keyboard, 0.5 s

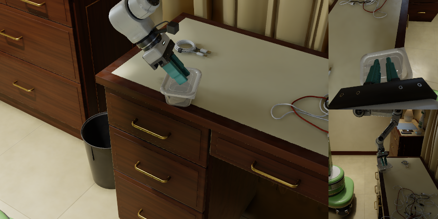R 46 696 1031, 65 75 -16, -24 0 -97, 19. Camera 760, 0 62 79, 100 1 0

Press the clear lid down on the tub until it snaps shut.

> a2 r33 w1 z40
